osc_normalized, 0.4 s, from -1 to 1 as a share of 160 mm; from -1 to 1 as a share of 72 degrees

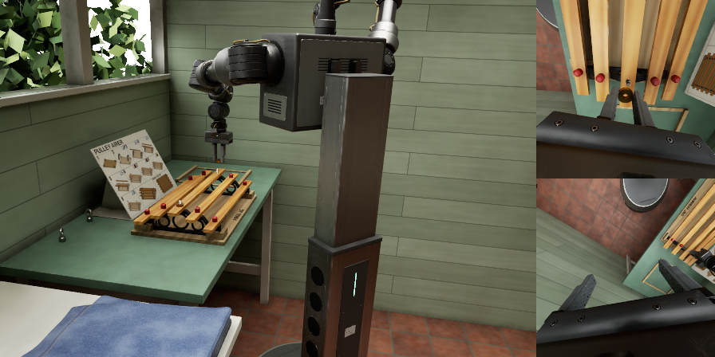R 429 -319 561, 0 0 -100, 0 100 0, 110. L 610 63 159, 0 0 -100, 81 58 0, 25. Base. Camera -1010 917 642, 79 -54 -30, -56 -83 3

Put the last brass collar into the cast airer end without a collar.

[0.000, 0.000, 0.000, 0.000, 0.000, 0.000, -1.00, 0.002, -0.001, -0.029, 0.000, 0.000, 0.000, 1.00, 0.000, 0.000, 0.000]
